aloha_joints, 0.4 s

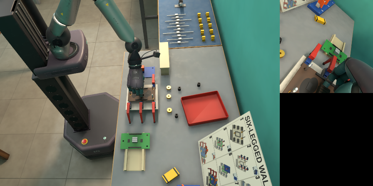R joints 0 38 -31 111 -37 30 107, 415 -284 91, 0 0 -100, -17 -99 0, 10, tips 15 28 124, 16 62 125, 6 44 69, -10 40 61, -21 40 56. Torso joints 680. Base. Camera 426 -919 972, -2 58 -81, 98 -13 -12
[0.005, 0.665, -0.537, 1.942, -0.644, 0.522, 1.874, 0.10, 0.015, 0.028, 0.124, 0.016, 0.062, 0.125, 0.006, 0.044, 0.069, -0.010, 0.040, 0.061, -0.021, 0.040, 0.056, 0.680, 0.000, 0.000, 0.000]

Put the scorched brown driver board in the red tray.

[0.004, 0.638, -0.537, 1.943, -0.642, 0.544, 1.857, 0.00, 0.017, 0.042, 0.121, 0.017, 0.050, 0.121, 0.006, 0.044, 0.066, -0.010, 0.040, 0.058, -0.021, 0.041, 0.053, 0.680, 0.000, 0.000, 0.000]
